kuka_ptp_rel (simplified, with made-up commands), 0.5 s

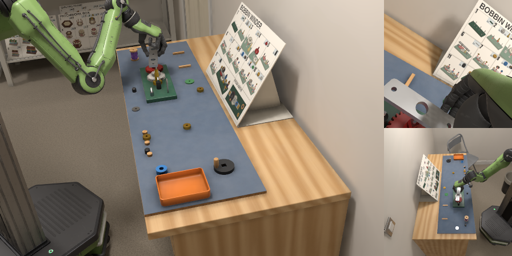R joints 16 25 125 -113 42, 476 -316 127, 0 0 -100, 73 -68 0, 26, tips 15 25 124, 23 66 125, 7 66 125, -10 44 56. Torso joints 700. Base. Camera -502 -1474 780, 59 59 -55, 68 -73 -6

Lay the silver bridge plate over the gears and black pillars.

PTP_REL {A1 0.89, A2 -2.66, A3 -0.76, A4 2.07, A5 -5.13}
GRIP(11.3)
SET_thumb({thumb_x -1.1, thumb_y 0.8, thumb_z 0.2})
